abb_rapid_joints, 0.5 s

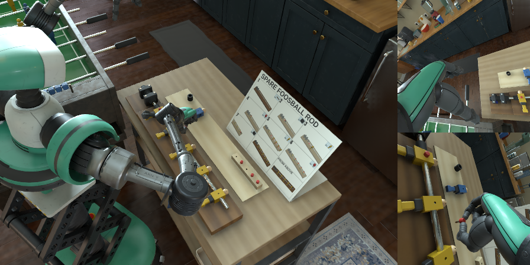R joints 55 72 -62 131 37 -65 38, 466 -226 872, 12 -23 -97, 93 37 3, 1, tips 18 35 105, 19 56 108, 6 45 62, -10 43 56, -22 42 50. L joints 113 21 -53 86 65 -115 53, 509 64 1270, 0 0 -100, -100 0 0, 96, tips 15 12 123, 21 -106 124, 4 -106 125, -13 -107 122, -28 -104 102. Torso joints 233. Base. Camera -204 -790 1890, 51 39 -77, 60 -80 0
T_ROB_R: MoveAbsJ [54.9,71.5,-62.0,130.5,36.8,-64.9,37.7], vmax, fine, tool0;
T_ROB_R: g_MoveTo 0.8;
T_ROB_R: Set_thumb [17.6,35.1,105.4];
T_ROB_R: Set_index [18.7,56.5,107.6];
T_ROB_R: Set_middle [6.2,45.4,62.3];
T_ROB_R: Set_ring [-9.9,43.0,55.7];
T_ROB_R: Set_little [-21.9,42.1,50.5];
T_ROB_L: MoveAbsJ [112.8,21.2,-53.4,86.2,65.1,-114.7,52.8], vmax, fine, tool0;
T_ROB_L: g_MoveTo 96.0;
T_ROB_L: Set_thumb [15.1,12.0,123.1];
T_ROB_L: Set_index [21.1,-105.7,124.2];
T_ROB_L: Set_middle [4.0,-106.2,125.3];
T_ROB_L: Set_ring [-12.5,-106.9,121.5];
T_ROB_L: Set_little [-28.1,-104.4,102.2];
Set_torso [233.5];
Set_base [0.0,0.0,0.0];

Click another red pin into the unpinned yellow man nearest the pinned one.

T_ROB_R: MoveAbsJ [54.3,59.6,-64.5,131.4,28.7,-75.1,43.1], vmax, fine, tool0;
T_ROB_R: g_MoveTo 0.0;
T_ROB_R: Set_thumb [18.8,43.9,101.8];
T_ROB_R: Set_index [20.5,46.8,102.2];
T_ROB_R: Set_ring [-10.0,43.2,55.7];
T_ROB_R: Set_little [-21.4,41.6,50.7];
